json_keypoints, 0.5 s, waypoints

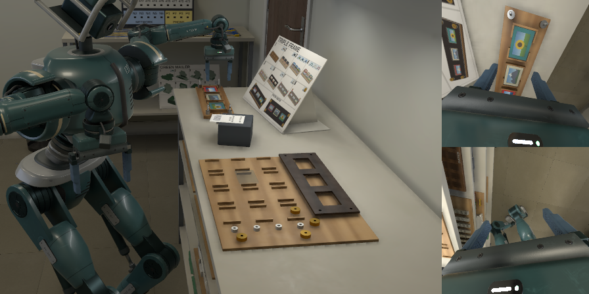R 320 -273 940, 0 0 -100, -44 -90 0, 110. L 64 668 931, -1 1 -100, -78 -62 0, 72. Base. Camera 1120 -1107 1513, -46 80 -39, 86 51 3
{"right": {"points": [319.8, -272.5, 1060.4, 348.3, -214.3, 940.3, 291.5, -331.2, 940.5]}, "left": {"points": [64.7, 667.3, 1051.3, 27.9, 639.6, 931.3, 100.1, 696.6, 931.3]}, "base": [0.0, 0.0, 0.000]}

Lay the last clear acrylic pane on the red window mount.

{"right": {"points": [319.6, -272.4, 1059.4, 348.0, -214.2, 939.3, 291.3, -331.1, 939.6]}, "left": {"points": [195.2, 527.5, 1049.7, 159.9, 498.3, 929.6, 231.7, 556.1, 929.8]}, "base": [0.1, -0.1, 0.000]}
